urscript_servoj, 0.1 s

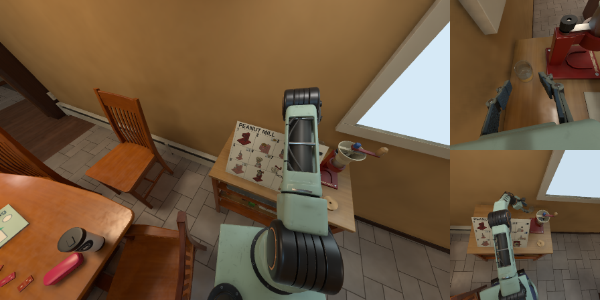R joints 5 69 -16 63 -37 50 108, 636 -328 98, -4 -67 -74, -100 6 0, 72. Torso joints 414. Base. Head 5 52. Camera -5 142 764, 61 5 -79, 9 -100 0
servoj([0.0834, 1.2107, -0.2708, 1.0991, -0.6492, 0.8661, 1.8907])
rq_move(122)
set_torso([0.414])
set_base([0.000, 0.000, 0.0000])
set_head([0.0882, 0.9069])

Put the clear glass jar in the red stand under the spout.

servoj([0.1010, 1.2421, -0.2727, 1.0707, -0.6473, 0.8555, 1.8836])
